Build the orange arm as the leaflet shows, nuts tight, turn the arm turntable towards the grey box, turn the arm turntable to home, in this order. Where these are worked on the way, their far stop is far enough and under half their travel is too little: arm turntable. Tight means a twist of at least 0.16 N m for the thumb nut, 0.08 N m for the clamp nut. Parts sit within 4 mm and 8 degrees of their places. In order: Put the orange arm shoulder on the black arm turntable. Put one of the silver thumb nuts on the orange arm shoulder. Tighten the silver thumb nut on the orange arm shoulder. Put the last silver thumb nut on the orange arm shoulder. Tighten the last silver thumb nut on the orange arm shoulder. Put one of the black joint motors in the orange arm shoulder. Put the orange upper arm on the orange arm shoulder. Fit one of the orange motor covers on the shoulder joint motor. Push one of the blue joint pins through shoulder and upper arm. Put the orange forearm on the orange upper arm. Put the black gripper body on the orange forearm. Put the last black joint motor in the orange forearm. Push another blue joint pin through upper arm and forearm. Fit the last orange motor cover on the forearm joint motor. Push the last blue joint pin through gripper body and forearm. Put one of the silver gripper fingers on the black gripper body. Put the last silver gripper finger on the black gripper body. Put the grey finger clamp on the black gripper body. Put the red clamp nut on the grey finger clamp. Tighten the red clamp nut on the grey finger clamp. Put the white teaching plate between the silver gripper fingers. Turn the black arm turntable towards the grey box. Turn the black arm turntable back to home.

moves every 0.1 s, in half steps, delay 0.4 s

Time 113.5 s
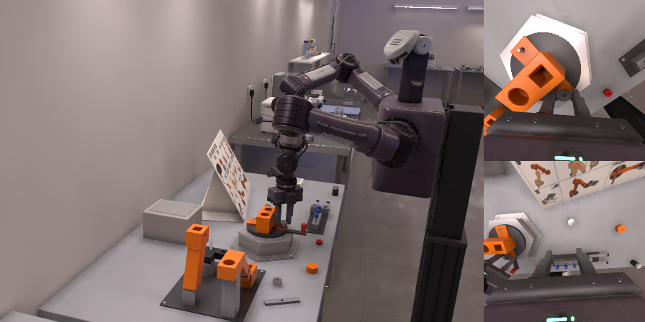C516 R542620657499600500527500596046e603532695 L542657598499600500589501546031e538551533

L504498500500408500500
L502500500502394500500e496520494
L502500498502394500500e496518494
L502498498500394500500e496518496
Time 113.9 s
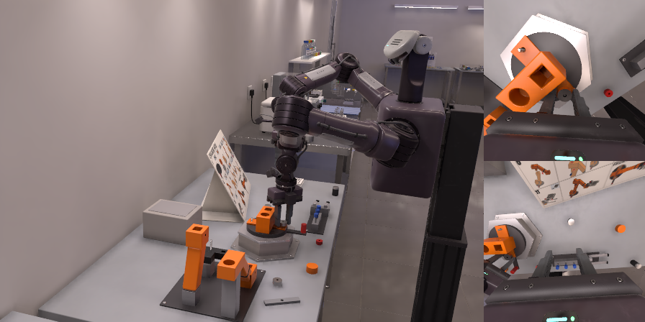C516 R541620657499600500527500596046e603532695 L542657598499600500586501551031e538551533

L502500500500392500500e496520498
L502500500500392500500e498520498
L502498500500402500500e498516498
L502498500500440500500
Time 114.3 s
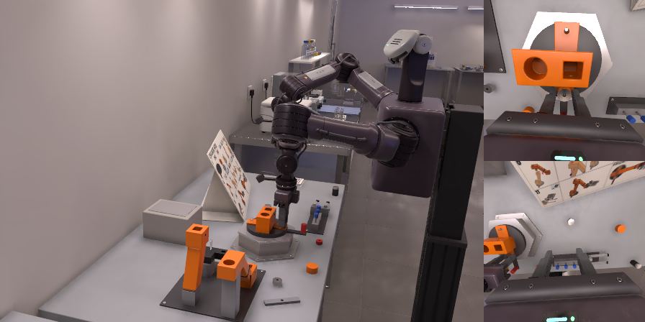C516 R541620657499600500527500596046e603531695 L542657598499600500523500597031e537555531

L502498500500480500500
hold
L502498500500500500492
hold
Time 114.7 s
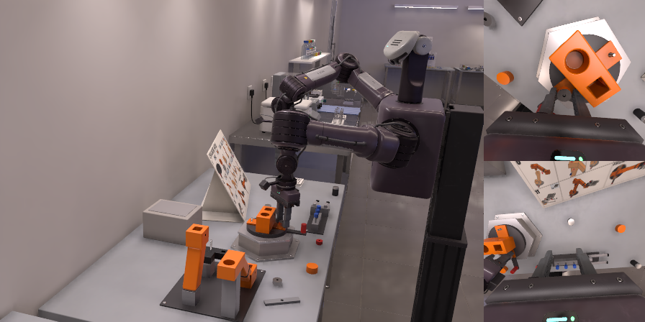C516 R542620657499600500527500596046e604532695 L542657598499600500450500586031e537559530

hold
hold
L502500500500508502500
L502500500500546500500
L502498500500588500496
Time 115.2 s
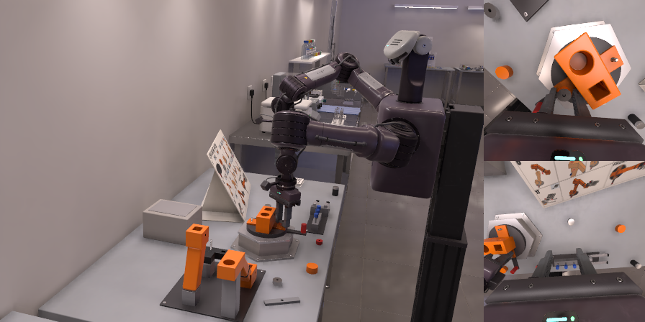C516 R541620657499600500527500596046e603532695 L542657598500600499446500584027e536559530

L500498500500606500500e501480508
L502498500500608500500e501478510
L502498500500608500495e503482508
L504498500500608500500e503482508
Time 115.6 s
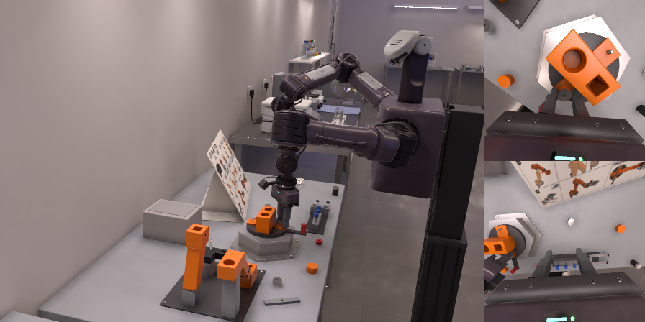C516 R542620657499600500527500596046e603532695 L542657598500600499468500595027e536559530

L504498498500608500500e504482506
L502498500500600500503e503482508
L502498498500562500500e502490506
L502498500502522500500
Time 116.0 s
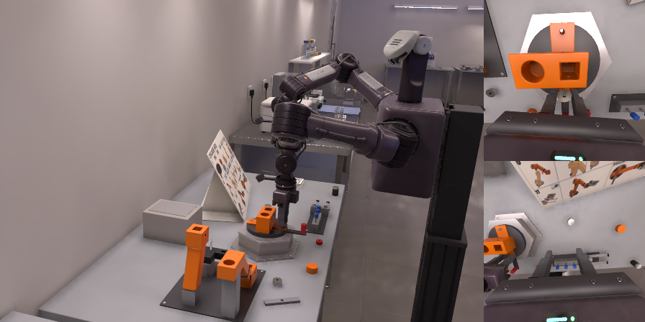C516 R542621657499600500527500596046e603532695 L542657598499600499548501588028e537554532

hold
L502500498500492500500
L502498498500454500500
L502498500500414500500
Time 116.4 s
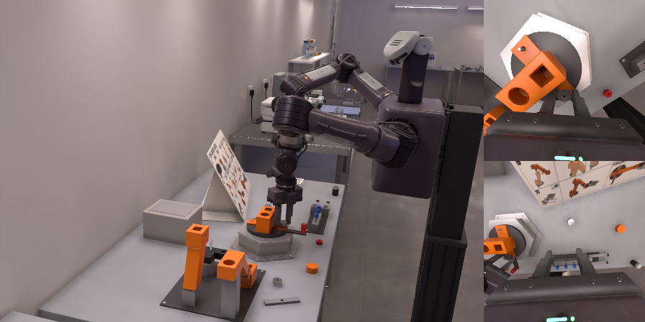C516 R542620657499600500527500596046e604532695 L542657598499600500588501547031e538551533

L502498502500396500500
L502500500500392500500e496516498
L502500498500392502500e496514498
L502498500500394502500e496518496
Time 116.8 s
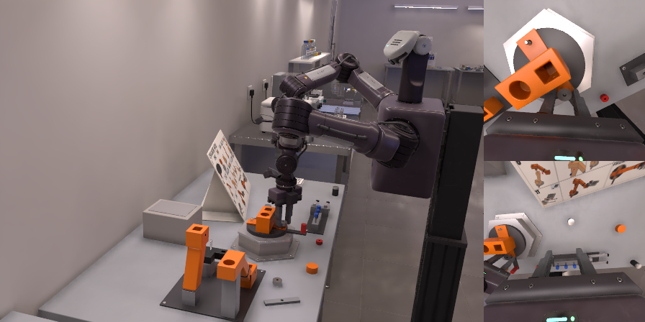C516 R542621657499600500527500596046e603532695 L542657598499600500575500566031e538552532

L502498500500394500500e496518496
L502498498500400500500e498516496
L502500500500438500500
L502500500
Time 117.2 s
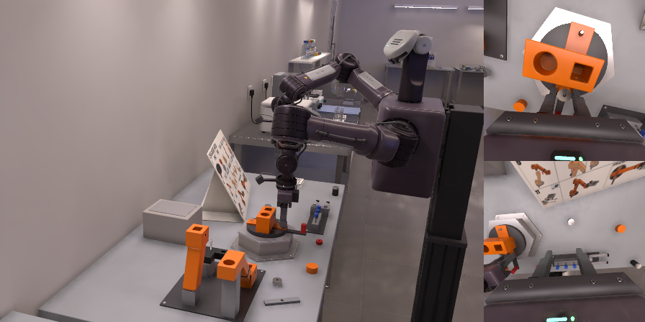C516 R541620657499600500527500596046e603531695 L542657598499600500501500600031e537556531

L502498500500498500500
L502498500500500500492
hold
hold
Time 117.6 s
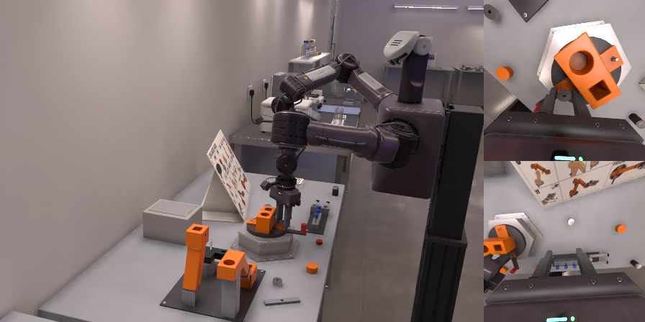C516 R541621657499600500527500596046e604532695 L542657598500600499446500584031e537559530

hold
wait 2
L502498500502508502500
L502498500502546502496
L502498500500588500500
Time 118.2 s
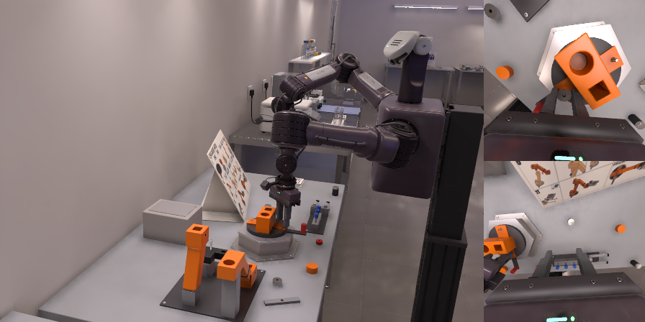C516 R541620657499600500527500596046e604532695 L542657598500600499446501584026e536559530

L502500500498606500500e501480512
L504500500500608500500e501478512
L504498500500608500500e501482508
L502498500500608500500e501482510
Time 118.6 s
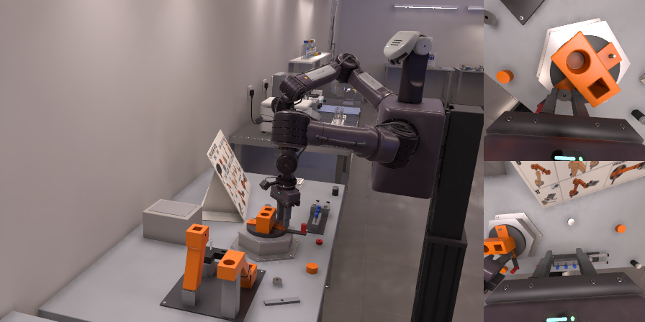C516 R541620657499600500527500596046e604532695 L542657598499600500459500591027e537559530

L502498500500608500500e503482510
L502498500500600500504e503482510
L502498500500564500500
hold
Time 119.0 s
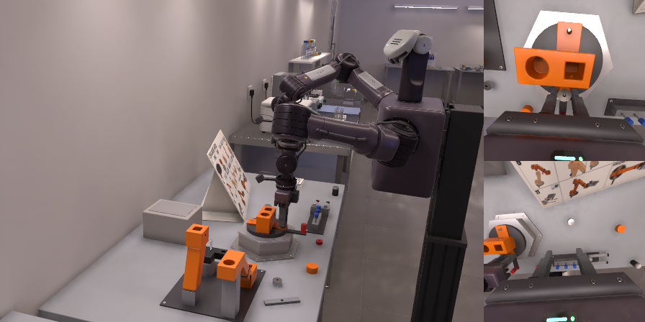C516 R541620657499600500527500596046e603531695 L542657598499600500539500592027e537554532

hold
hold
hold
L502500500500454502500
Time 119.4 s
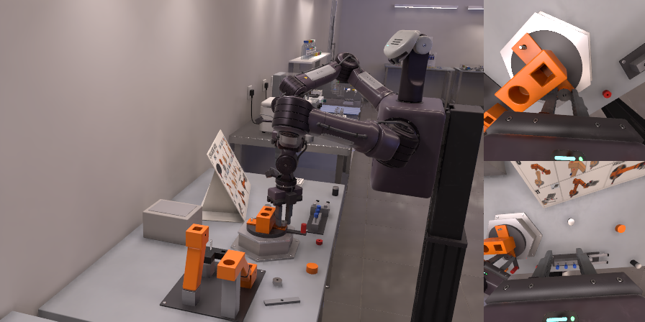C516 R541620657499600500527500596046e603532695 L542657598500600500588500548027e538551533

L502500500500408502500
L500498500500394500500
L500498498500394500500e496516494
L502500498500394500500e498514496
L504498500502394500500e498518496
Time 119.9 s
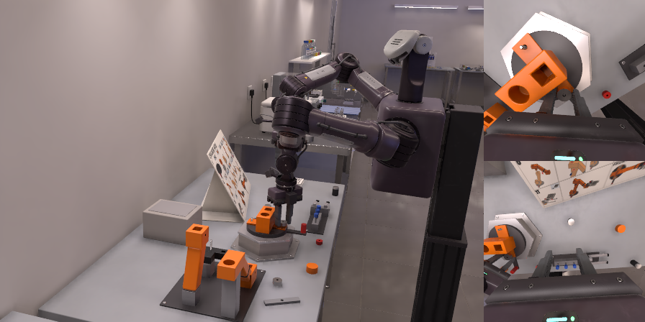C516 R542620657499600500527500596046e603532695 L542657598499600500581501559032e537552533

L504498500500394500500e496520496
L502500500500400500500e496518498
L502500500500438500500
hold
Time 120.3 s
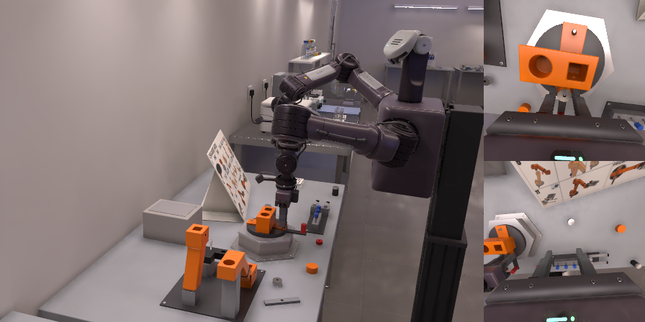C516 R541621657499600500527500596046e603532695 L542657598499600500512501599032e537556531

hold
L502498500500500500491
hold
hold
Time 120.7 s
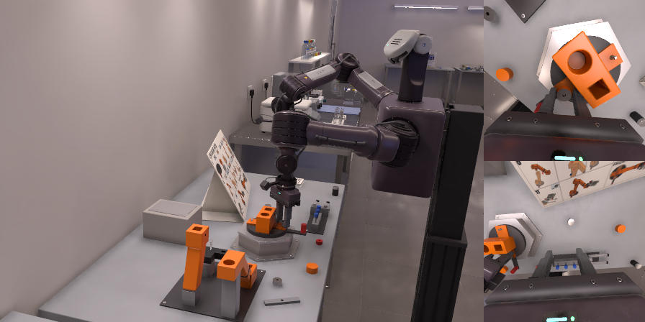C516 R541620657499600500527500596046e603531695 L542657598500600500447500585032e536559530

hold
L502500500500508502500
L502500500500546502500
L502500500500588500496
L502498500500606500500e503480508
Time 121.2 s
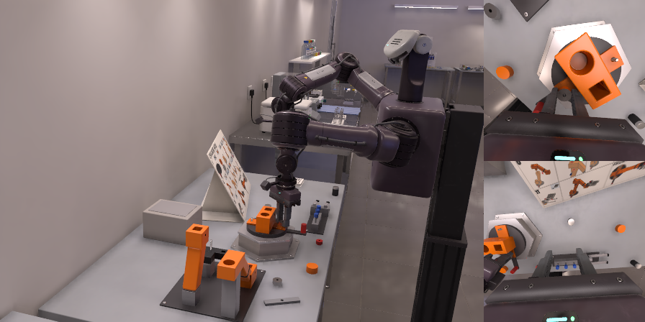C516 R542620657499600500527500596046e603531695 L542657598500600499446500584026e536559530

L502498500500608500500e503476510
L502498500500608500495
L502498500500608500500
L502498500500608500500
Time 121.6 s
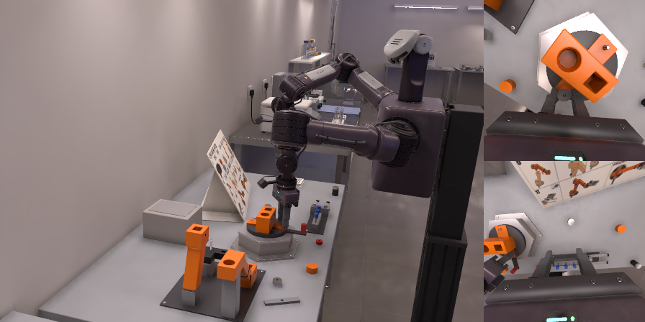C516 R542620657499600500527500596046e603531695 L542657598499600500478500598028e536558530

L502498500500600500504e503480512
L502498500500562500500
L502498500500522502500
hold
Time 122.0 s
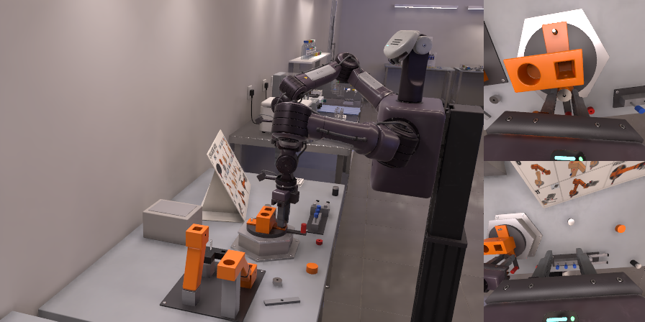C516 R542620657499600500527500596046e603532695 L542657598499600500557500582028e537554532

hold
hold
L502500498500492500500
L502500498500454500500
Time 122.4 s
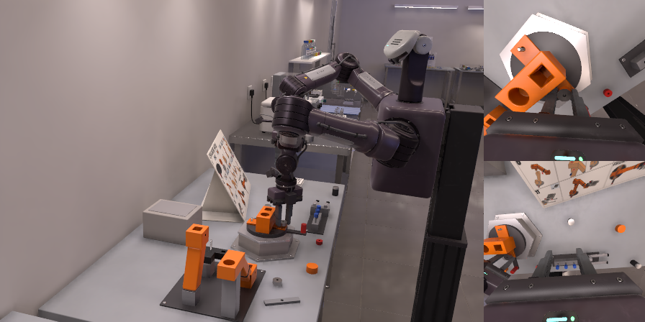C516 R541621657499600500527500596046e603532695 L542657598499600500589501546026e538551533

L500498500500414500500
L502498500502396500500
L502500500502392500500e496518496
L502500498500392500500e498514500
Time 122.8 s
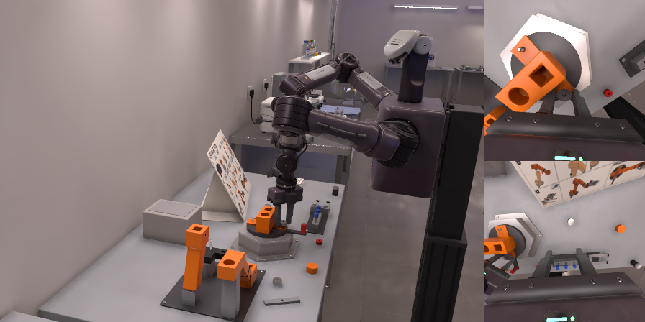C516 R542620657499600500527500596046e603532695 L542657598499600500588501548032e538551533

L502498500500394500500e498516498
L504498500500394500500e496520498
L502498500500400500500e496518498
L502500500500440500500e498510500
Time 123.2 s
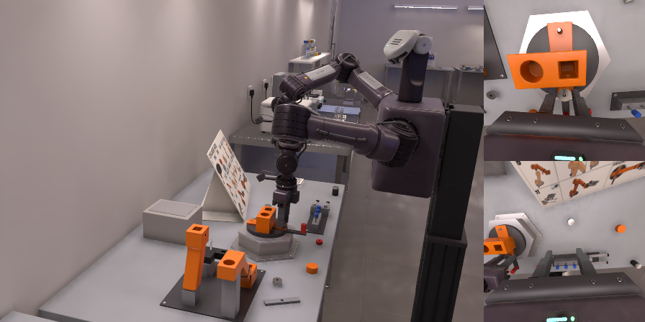C516 R541620657499600500527500596046e603531695 L542657598499600500532500595032e537555531

L502500498500480500500
hold
L502498500500500500491
hold
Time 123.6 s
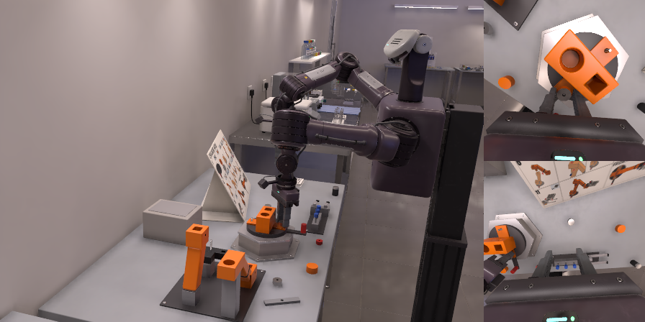C516 R541620657499600500527500596046e603531695 L542657598499600500454500589032e536559530

hold
hold
hold
hold
L502498500500508500500
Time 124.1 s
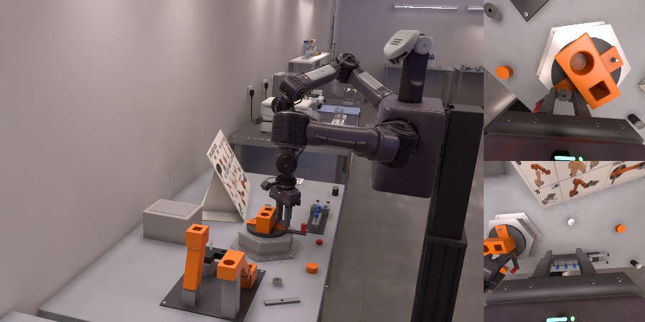C516 R542620657499600500527500596046e603532695 L542657598500600500446500584032e536559530

L502498500500546500496
L502498500500588502500
L502498500500606500500e501482510
L502498500500608500500e503478510
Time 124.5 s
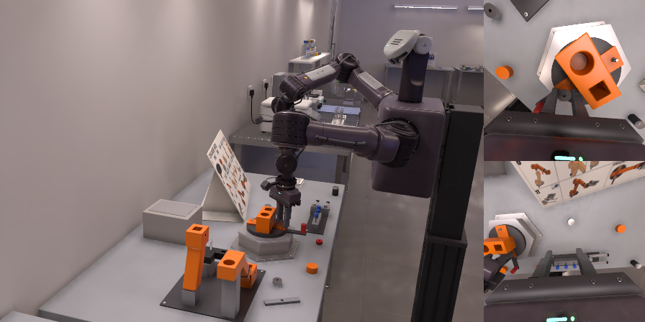C516 R542620657499600500527500596046e603532695 L542657598500600499446500584026e536559530

L502498500500608500500e503480510
L502500500500608500497e501482510
L502500500500608500500
L502498498500600500504
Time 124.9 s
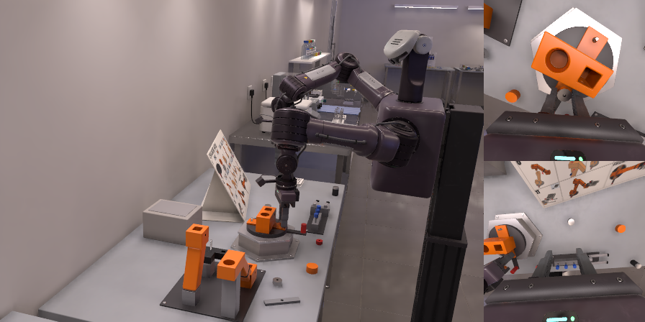C516 R541620657499600500527500596046e603531695 L542657598499600500499500600027e537557531

L502498498500562500500
hold
hold
L502498500500500502500
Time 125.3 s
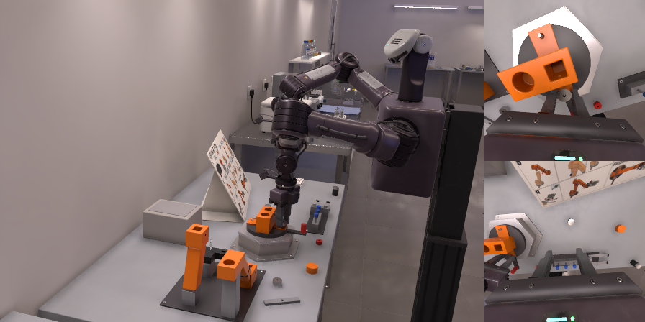C516 R541620657499600500527500596046e603531695 L542657598499600500573500569027e537552532

hold
L502500500500500500500
hold
L502498498500492500500
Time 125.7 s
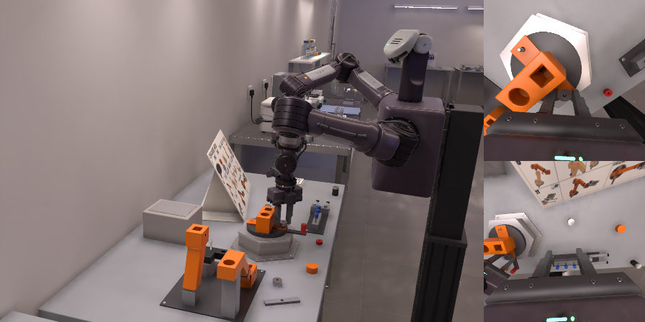C516 R542621657499600500527500596046e603531695 L542657598500600500589500546031e537551533

L502498498500454500500
L502500500500414500500e498514498
L502500500500396500500e498516498
L502498500500394500500e496520494
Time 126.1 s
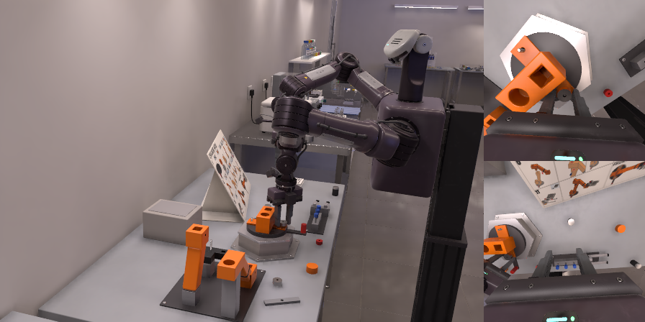C516 R542620657499600500527500596046e603531695 L542657598499600500589501546031e537551533

L502498498500392500500e496520494
L502500498500392500500e496518496
L502500500500394502500
L504498500500402502500
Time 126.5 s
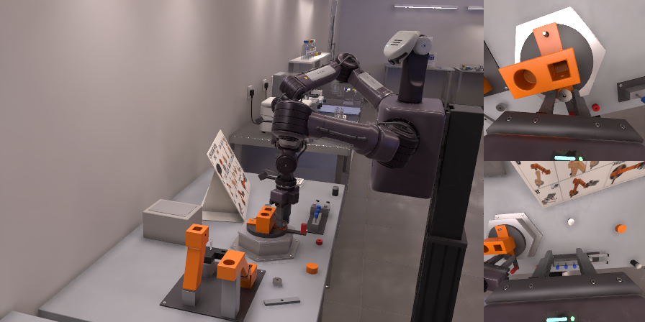C516 R542621657499600500527500596046e604532695 L542657598499600500551501586031e537554532

L504498500500440500500
L502500500500480500500
hold
L502498500500500500491
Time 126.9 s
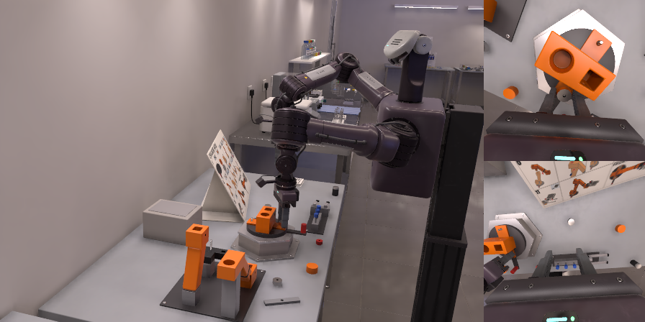C516 R541620657499600500527500596046e603532695 L542657598499600499471500596031e536558530

hold
hold
hold
L502498500500508500500
